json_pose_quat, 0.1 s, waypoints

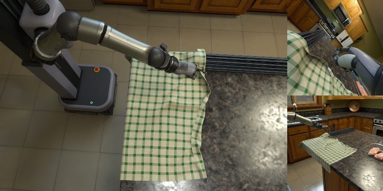R 694 -222 1015, 42 -5 -91, 90 -10 42, 0, tips 27 66 79, 24 92 102, 4 33 54, -8 31 50. Camera 519 -581 1767, -2 32 -95, 100 7 0
{"arm": {"position": [0.694, -0.222, 1.015], "rotation": [0.160, 0.728, 0.651, 0.142], "gripper": 0.000, "thumb": [0.027, 0.066, 0.079], "index": [0.024, 0.092, 0.102], "middle": [0.004, 0.033, 0.054], "ring": [-0.008, 0.031, 0.050]}}

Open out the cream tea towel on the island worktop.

{"arm": {"position": [0.680, -0.163, 1.015], "rotation": [0.162, 0.703, 0.674, 0.158], "thumb": [0.027, 0.065, 0.079], "middle": [0.004, 0.033, 0.055], "ring": [-0.008, 0.031, 0.049]}}
